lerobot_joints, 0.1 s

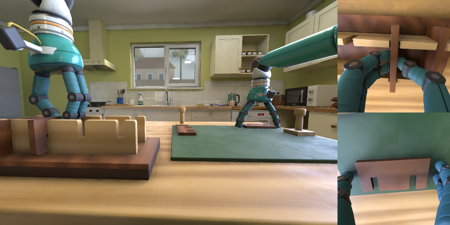R joints 100 90 -76 63 102 -87 -67, 546 -553 22, 1 1 -100, 42 91 1, 126, tips 0 -76 145, 12 74 147, -12 74 147. L joints 148 54 -112 101 -56 68 129, 487 73 78, -2 -4 -100, 40 91 -5, 3, tips 0 11 144, 12 -10 146, -12 -9 146. Torso joints 380. Base. Head -21 4. Camera 180 -32 109, 93 -35 -8, -35 -94 0
{"right_j1.pos": 99.6, "right_j2.pos": 89.5, "right_j3.pos": -75.6, "right_j4.pos": 63.4, "right_j5.pos": 101.9, "right_j6.pos": -87.1, "right_j7.pos": -67.5, "right_grip.pos": 100, "right_thumb_x.pos": 0.0, "right_thumb_y.pos": -75.7, "right_thumb_z.pos": 145.3, "right_index_x.pos": 11.5, "right_index_y.pos": 73.9, "right_index_z.pos": 146.7, "right_middle_x.pos": -11.5, "right_middle_y.pos": 73.9, "right_middle_z.pos": 146.7, "left_j1.pos": 147.9, "left_j2.pos": 53.7, "left_j3.pos": -112.5, "left_j4.pos": 100.7, "left_j5.pos": -56.0, "left_j6.pos": 68.1, "left_j7.pos": 129.1, "left_grip.pos": 3, "left_thumb_x.pos": 0.0, "left_thumb_y.pos": 10.8, "left_thumb_z.pos": 144.5, "left_index_x.pos": 11.5, "left_index_y.pos": -9.7, "left_index_z.pos": 146.2, "left_middle_x.pos": -11.5, "left_middle_y.pos": -9.4, "left_middle_z.pos": 146.2, "t1.pos": 379.5, "forward.pos": 0.0, "left.pos": 0.0, "turn_left.pos": 0.0, "pan.pos": -20.5, "tilt.pos": 4.3}

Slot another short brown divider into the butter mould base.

{"right_j1.pos": 99.4, "right_j2.pos": 89.4, "right_j3.pos": -75.7, "right_j4.pos": 63.2, "right_j5.pos": 102.1, "right_j6.pos": -86.9, "right_j7.pos": -67.6, "right_grip.pos": 100, "right_thumb_x.pos": 0.0, "right_thumb_y.pos": -74.6, "right_thumb_z.pos": 145.5, "right_index_x.pos": 11.5, "right_index_y.pos": 73.8, "right_index_z.pos": 146.8, "right_middle_x.pos": -11.5, "right_middle_y.pos": 73.8, "right_middle_z.pos": 146.8, "left_j1.pos": 147.5, "left_j2.pos": 53.5, "left_j3.pos": -112.6, "left_j4.pos": 100.6, "left_j5.pos": -56.4, "left_j6.pos": 67.7, "left_j7.pos": 129.1, "left_grip.pos": 0, "left_thumb_x.pos": 0.0, "left_thumb_y.pos": -18.5, "left_thumb_z.pos": 126.1, "left_index_x.pos": 11.5, "left_index_y.pos": 15.5, "left_index_z.pos": 133.0, "left_middle_x.pos": -11.5, "left_middle_y.pos": 16.5, "left_middle_z.pos": 131.3, "t1.pos": 379.4, "forward.pos": 0.0, "left.pos": 0.0, "turn_left.pos": 0.0, "pan.pos": -20.5, "tilt.pos": 4.3}
